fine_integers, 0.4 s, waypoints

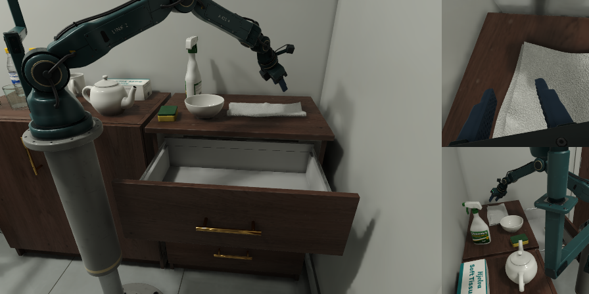R 761 -55 308, 66 7 -75, -21 -94 -27, 48. Camera -82 -727 591, 55 69 -47, 78 -63 0
76110,-5481,30807,-27384,4450,-10185,4835

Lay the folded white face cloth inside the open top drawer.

71825,-3981,33324,-29323,-2097,-6782,4835
